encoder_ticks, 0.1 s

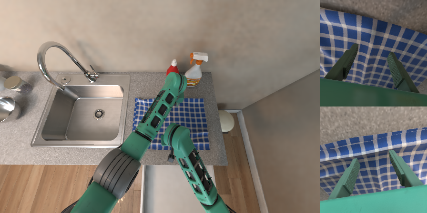R joints -30 -12 7 117 121 147 146, 308 -61 204, 0 0 -100, -7 100 0, 68. L joints -30 26 43 20 145 108 -6, 529 -66 203, 0 0 -100, -1 -100 0, 68. Torso joints 508. Base. Head 0 69. Camera 256 0 875, 36 0 -93, 0 -100 0
1711,1916,2126,3380,3421,3719,3711,68,1710,2340,2533,2281,3703,3278,1985,68,508,0,0,2048,2047,2831

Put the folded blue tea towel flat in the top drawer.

1713,1929,2099,3366,3467,3659,3784,68,1717,2368,2488,2272,3720,3243,1996,68,508,0,0,2048,2047,2831
